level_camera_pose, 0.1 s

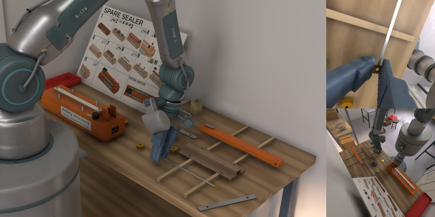R 14 861 1320, -19 96 -20, -66 -27 -70, 11. Base. Camera 895, 2 47 88, 100 -4 0
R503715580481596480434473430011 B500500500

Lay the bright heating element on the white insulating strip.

R502710582481596480434473430009
